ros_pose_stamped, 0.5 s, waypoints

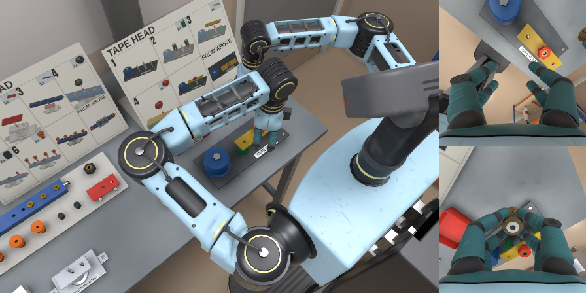R 474 -132 975, -1 -1 -100, -67 -74 1, 9, tips 20 -12 131, 19 13 131, -19 13 130, -19 -12 130. L 306 -24 1051, 1 -1 -100, 64 -77 1, 50, tips 19 33 131, 19 -33 131, -19 -34 131, -19 33 131. Base. Camera 14 370 1816, 39 -32 -87, -64 -77 0
right_pose: {position: {x: 0.4744, y: -0.1325, z: 0.9750}, orientation: {x: 0.933, y: -0.361, z: -0.002, w: 0.004}}
right_gripper: {position: 0.0092}
right_thumb: {thumb_x: 0.0196, thumb_y: -0.0119, thumb_z: 0.1306}
right_index: {index_x: 0.0186, index_y: 0.0135, index_z: 0.1308}
right_middle: {middle_x: -0.0186, middle_y: 0.0126, middle_z: 0.1305}
right_ring: {ring_x: -0.0186, ring_y: -0.0123, ring_z: 0.1305}
left_pose: {position: {x: 0.3064, y: -0.0244, z: 1.0508}, orientation: {x: 0.940, y: 0.342, z: 0.001, w: 0.007}}
left_gripper: {position: 0.0498}
left_thumb: {thumb_x: 0.0186, thumb_y: 0.0329, thumb_z: 0.1311}
left_index: {index_x: 0.0186, index_y: -0.0331, index_z: 0.1311}
left_middle: {middle_x: -0.0186, middle_y: -0.0336, middle_z: 0.1308}
left_ring: {ring_x: -0.0186, ring_y: 0.0335, ring_z: 0.1308}
base: {forward: 0.0000, left: 0.0000, turn_left: 0.000}

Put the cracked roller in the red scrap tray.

right_pose: {position: {x: 0.5156, y: 0.0078, z: 1.0011}, orientation: {x: 0.933, y: -0.361, z: 0.001, w: 0.001}}
right_gripper: {position: 0.0000}
right_thumb: {thumb_x: 0.0187, thumb_y: -0.0040, thumb_z: 0.1276}
right_index: {index_x: 0.0186, index_y: -0.0005, index_z: 0.1248}
right_middle: {middle_x: -0.0186, middle_y: -0.0014, middle_z: 0.1245}
right_ring: {ring_x: -0.0186, ring_y: 0.0007, ring_z: 0.1245}
left_pose: {position: {x: 0.2448, y: 0.0297, z: 1.0656}, orientation: {x: 0.909, y: 0.417, z: -0.001, w: -0.001}}
left_gripper: {position: 0.0495}
left_thumb: {thumb_x: 0.0187, thumb_y: 0.0328, thumb_z: 0.1311}
left_index: {index_x: 0.0186, index_y: -0.0328, index_z: 0.1311}
left_middle: {middle_x: -0.0186, middle_y: -0.0334, middle_z: 0.1308}
left_ring: {ring_x: -0.0186, ring_y: 0.0339, ring_z: 0.1309}
